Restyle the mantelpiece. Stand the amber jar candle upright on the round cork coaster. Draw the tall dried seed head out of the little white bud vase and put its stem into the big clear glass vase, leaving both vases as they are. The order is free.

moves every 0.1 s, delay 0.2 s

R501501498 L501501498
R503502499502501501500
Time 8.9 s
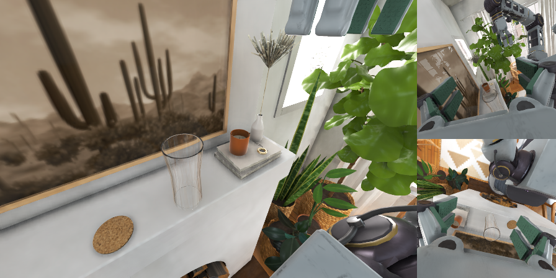C534 R540499303499600500416500445112e618494258 L444494285585507552551512415112e368580220

R505504500505502501500e502501508
R510507501509504502500e510509512
R514511503513506504500e517518514
R518514505516508505500e522525509
R521516506516509506500e521528502
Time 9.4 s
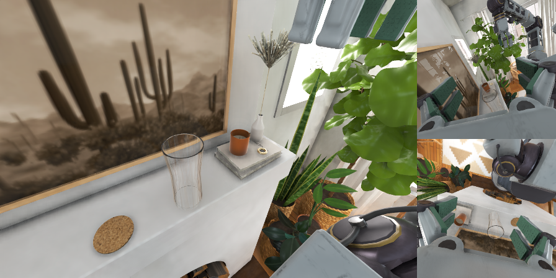C534 R542501304498600507415502448112e622497259 L444494285585507552551512415112e369580220

R522517507515509507500
R521519508514509508500
R521519510512509508500
R520519511509508508500e514530504
R519519511507507507500e511528502
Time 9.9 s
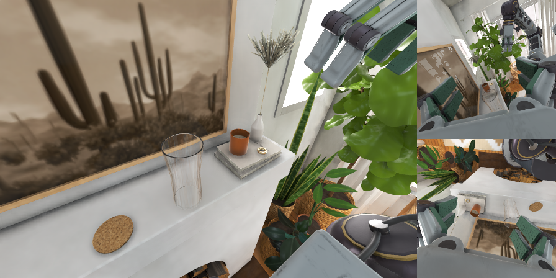C534 R553510309488592537406502465112e635517260 L443494285585507552551512415112e368580220

R519519511506507507500e508526492
R520522513505508507500e505524476
R521524515504508508500e500520463
R523526516503508508500e499521467
R526531521502509509500e499525476
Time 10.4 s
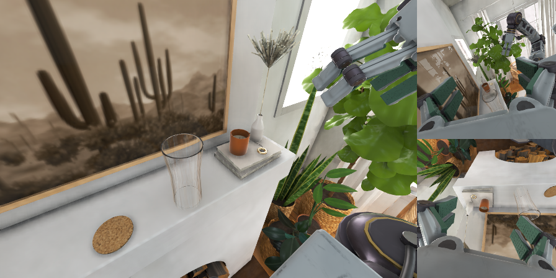C534 R562520317481585549403491478112e642538255 L443494285585507552551511415112e368580220

R527535526500511509500e500524484
R528538530498513509500e501523501
R526539532497515508500e504526516 Le502501505
R523538532497517508500e505526527
R520535531496518507500e504514523
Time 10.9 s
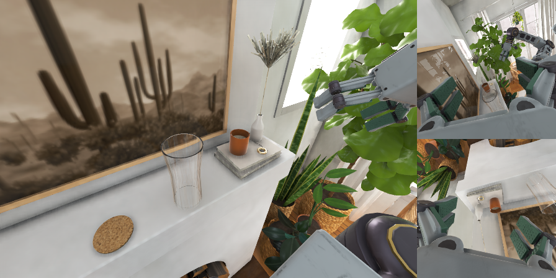C534 R575537331477581553403475496112e642556242 L443494285585507552551512415112e368580220

R516534528496518506500e503503514
R513531526497519506500e502498517
R509528524497520507500e504496516
R506525523497519507500e504488517
R504523521498518507500
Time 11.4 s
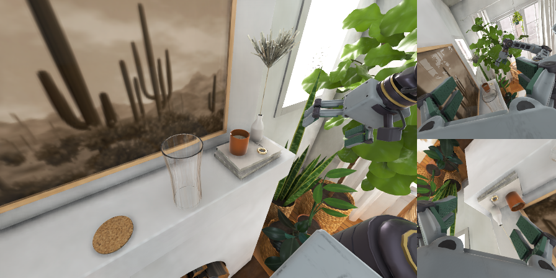C534 R584555348482582554412462528112e643568247 L443494285585507552551512415112e368580220

R501521520498518508500
R498519517498518510500
R496516515498517510500
R494514513498517511500
R492513512498517511500
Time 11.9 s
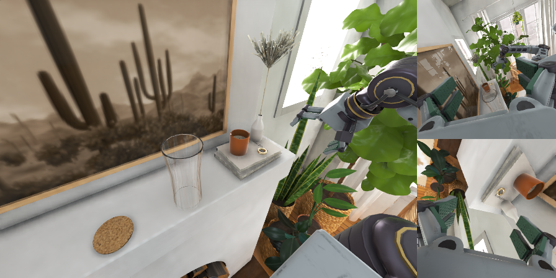C534 R584566358487582555430453554112e644564250 L443494285585507552551512415112e368581220

R490511511498516511500e504491526
R489510510497515512500
R488508509497515512500e503487527
R487507508497516512500e501484528
R486507507496516512500
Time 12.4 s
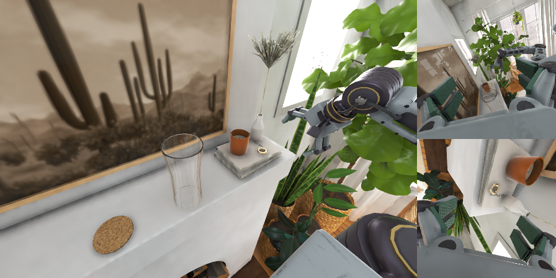C534 R579572366487582555460445573112e645560256 L443494285585507552551512415112e368580220

R485506506496515511500
R485505506496515511500
R484505506495515511500
R483505505494515512500
R483504504494515511500
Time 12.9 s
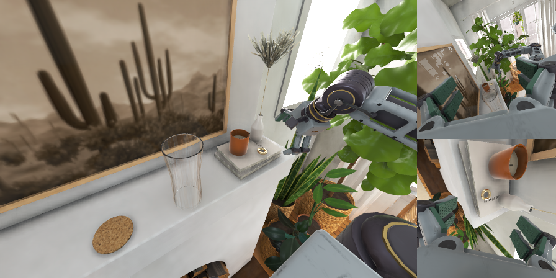C534 R571575371485583553494446584112e645556264 L444494285585507552551512415112e368580220

R483503504494515511500
R482503503493514510500
R482503503493514510500e493501540
R481504504492515510500e492501541
R481504505491514509500
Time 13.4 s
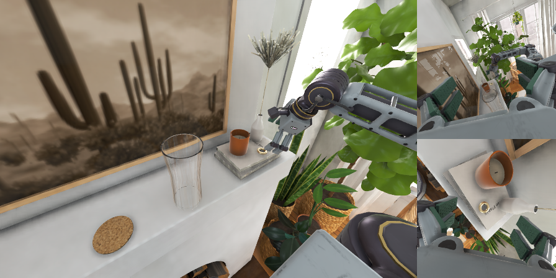C534 R560577374481586547531460586112e644553276 L444494285585507552551512415112e368580220

R480505504491514509500
R482505504492513508500
R484505503493511506500
R488505503494508505500
R492504502496505503500
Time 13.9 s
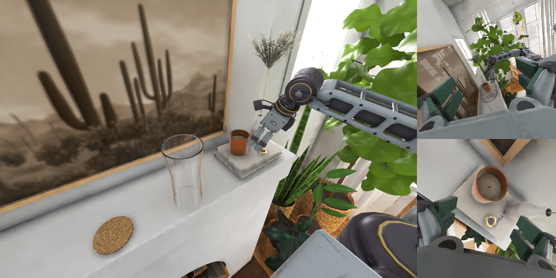C534 R550580377478590538558481579112e641554290 L444494285585507552551511415112e369581220

R497502500
hold
R500500498
hold
hold
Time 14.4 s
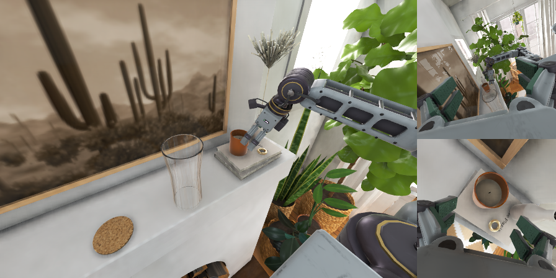C534 R547581378477591535564487576112e639553296 L444494285585507552551512415112e369581220

hold
R501500498500500501500
R501500497
hold
R501501498
hold
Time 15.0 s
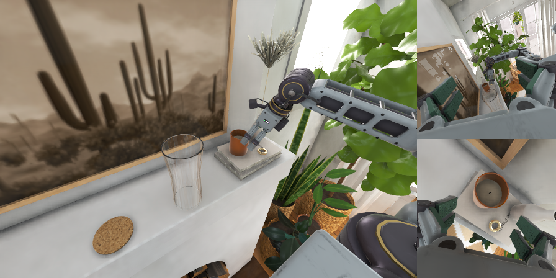C534 R547581378476591535564488576112e639553295 L444494285585507552551512415112e369581220

hold
R497502500498502501500
R493505503496505502500
R486512510494508503500
R480519515493509504500
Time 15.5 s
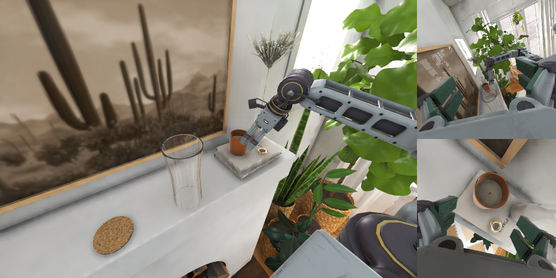C534 R546582379476591533565490575112e639553296 L444494285585507552551512415112e368581220

R479523516495507503500
R482524515497504502500
R488519510
R493513506
R497506502
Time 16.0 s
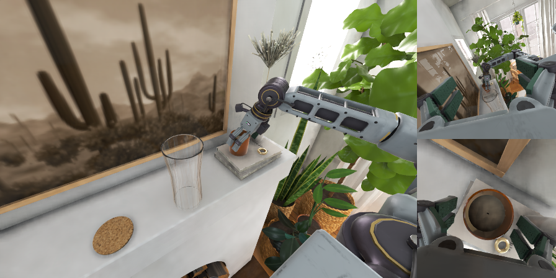C534 R536592387475593527574500567112e633554308 L444494285585507552551511415112e369581219

hold
hold
R501500498500500500460
R501500498500500500460
R501500498500500500460
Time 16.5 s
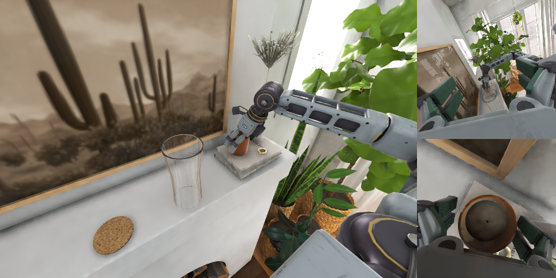C534 R535595388475593528574500567112e632554311 L444494285585507552551512415112e369581220

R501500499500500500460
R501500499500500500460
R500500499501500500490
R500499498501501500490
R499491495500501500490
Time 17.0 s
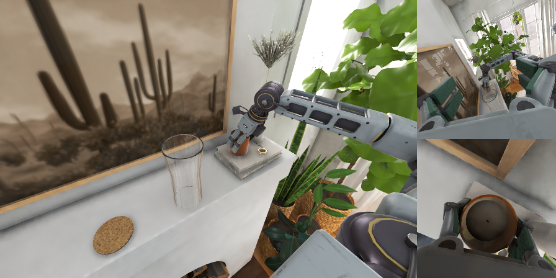C534 R535595388475593527574500567072e632554310 L444494285585507552551512415112e369581220

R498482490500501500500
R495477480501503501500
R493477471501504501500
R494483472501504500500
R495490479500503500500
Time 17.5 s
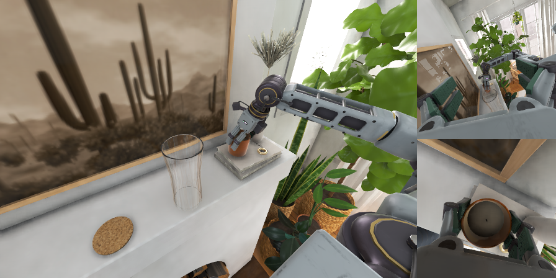C534 R534588383475592529576500565073e632554309 L444494285585507552551511415112e369581219

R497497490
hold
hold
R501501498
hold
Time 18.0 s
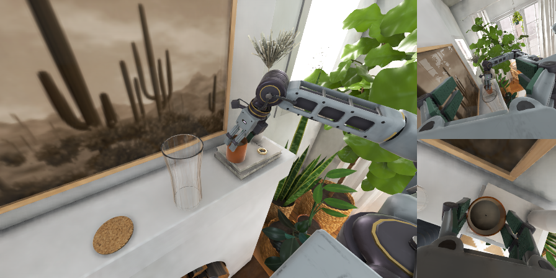C534 R532584376476592530578500562075e633554308 L444494285585507552551512415112e369581220

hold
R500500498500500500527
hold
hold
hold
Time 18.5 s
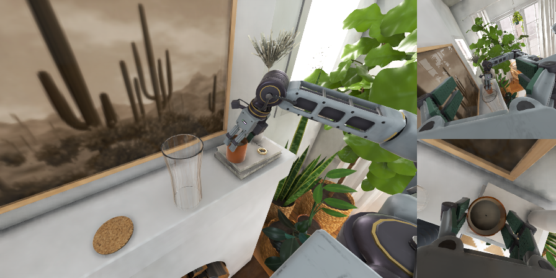C534 R532584376476592530578500562083e633554308 L444494285585507552551512415112e369581220

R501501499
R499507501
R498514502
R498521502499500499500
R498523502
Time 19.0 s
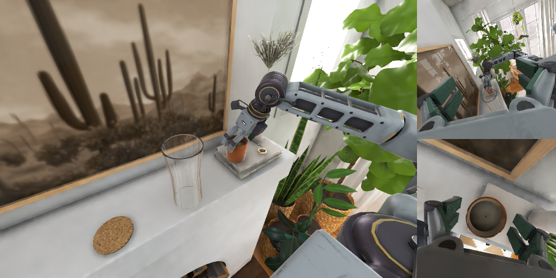C534 R531586377476592530578500562101e633554309 L444494285585507552551512415112e369581220

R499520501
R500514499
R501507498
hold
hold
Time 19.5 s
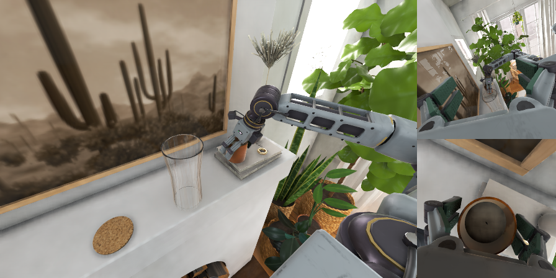C534 R531595378477593529578500562101e633554309 L444494285585507552551511415112e369581220

R500500498500500500460
R500500498500500500460
R500500498500500500460
R501500498500500500460
R501500499500500500460
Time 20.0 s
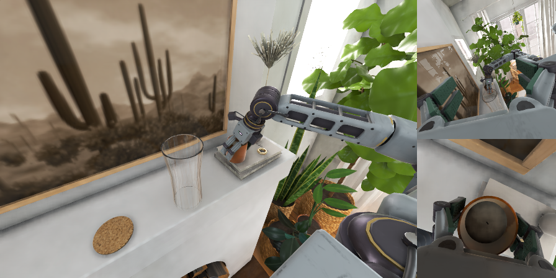C534 R530595378477593529578500562080e633554309 L444494285585507552551512415112e369581220

R501500499501500500490
R500499499500500500490
R500494499500500500490
R500487499
R501479498
R501475498
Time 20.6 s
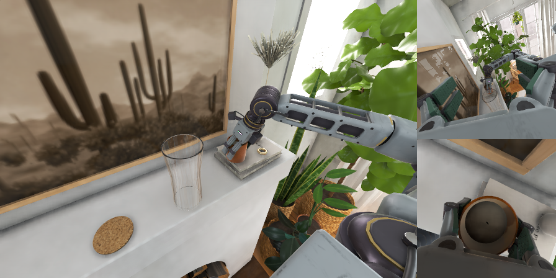C534 R530595378477593529578500562073e633554309 L444494285585507552551512415112e369581220

R501478498
R500485498
R500493498
hold
hold
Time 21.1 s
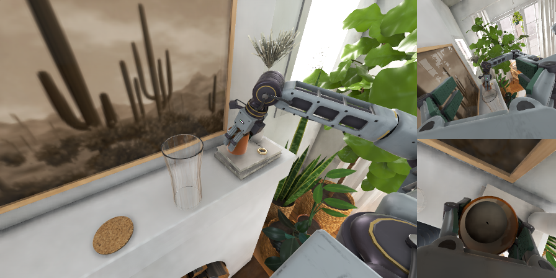C534 R531585378477593529578500562073e632554311 L444494285585507552551512415112e369581220

hold
R498494491501501500500
R495488483501502500500
R493478474501504501500
R491469467501506501500
R491462465500506500500
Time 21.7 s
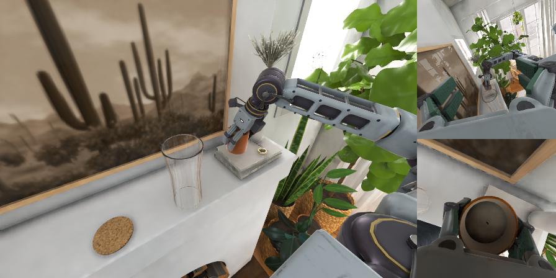C534 R529582375477592530579500561073e632554311 L444494285585507552551511415112e369581219

R491459465499506499500
R492457467499506499500
R493455468499506499500
R493455468498506499500e467490536
R492457468498505499500
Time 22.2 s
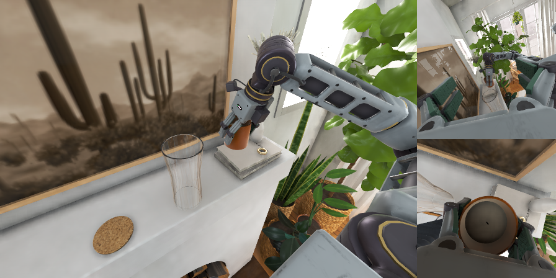C534 R525563358480592533585500552073e627553318 L444494285585507552551512415112e369581220

R492462471498504499500
R492472477499502499500
R493482483499501499500e476487518
R493483483499501499500e480482513
R489482478e482476510
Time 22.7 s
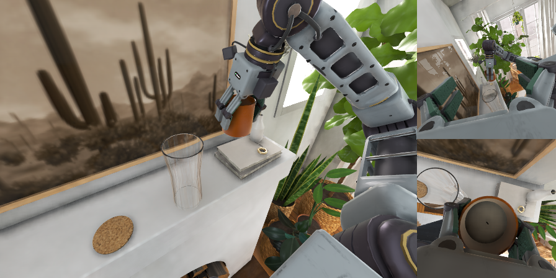C534 R521543344484593532589500545073e615546330 L444494285585507552551511415112e369580220

R482480469e475470511
R474481461500498500500e470465511
R467489458500496500500e471463507
R464500459500495501500e472466504
R463511462501494501500e469474507
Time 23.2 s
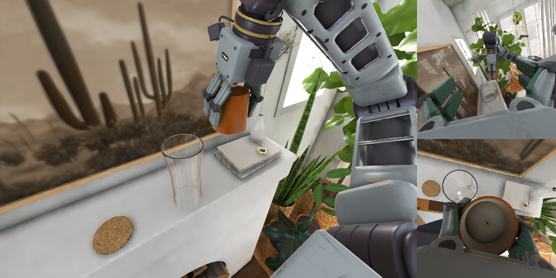C534 R513534331485594531589499545073e604533334 L444494285585507552551512415112e368580220

R464519466501493502500e466483510
R464525470500493502500e465490512
R465531473500493501500e465494512
R466534477500493501500e465497512
R468535479500493501500e466501512
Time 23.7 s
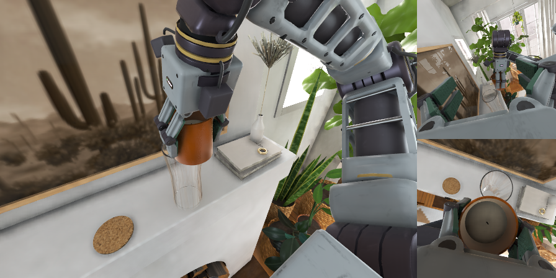C534 R495538314481593531585499553073e589519337 L444494285585507552551512415112e369580220

R473532483500494501500e470503510
R479527487500495501500
R486518492
R492511495499498501500
hold
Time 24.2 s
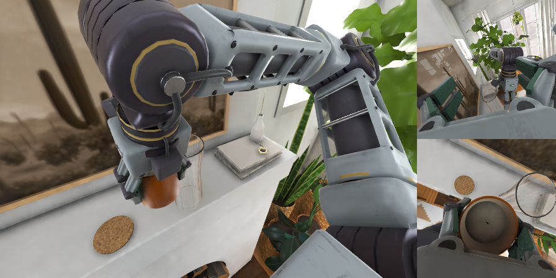C534 R478556303478593530578499562073e574517341 L444494285585507552551511415112e369580220

hold
hold
hold
R495506496500499500500
R488513494500498500500
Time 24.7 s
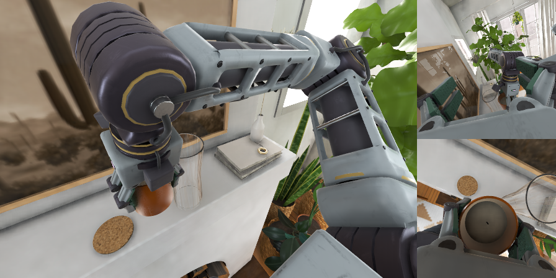C534 R475559302476593528577500564073e571518342 L444494285585507552551512415112e369580220

R480523493501497500500
R474530492501496501500
R470535492500495501500
R467537494500495501500e466512506
R466537499500496501500e467513505
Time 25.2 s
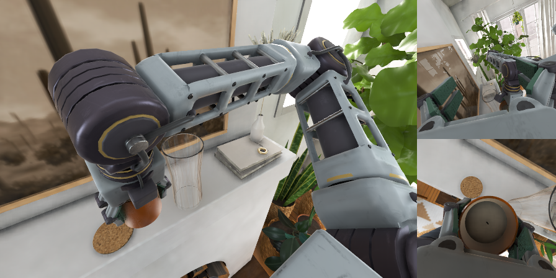C534 R467568300475593528575499567073e562519343 L444494285585507552551512415112e369580220

R465535503500496501500e469516504
R465534509e472519504
R465533513500497501500e476520504
R471530514e481519503
R479528513e486518503
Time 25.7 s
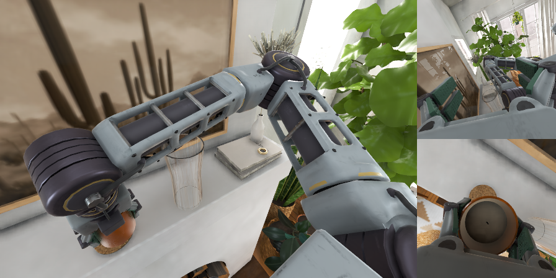C534 R448588301474593526570499572073e544525345 L444494285585507552551512415112e369580220

R488524509e492515503
R494519505e495512503
R499514502500499500500e497510502
R501511500e499508502
Re500506502
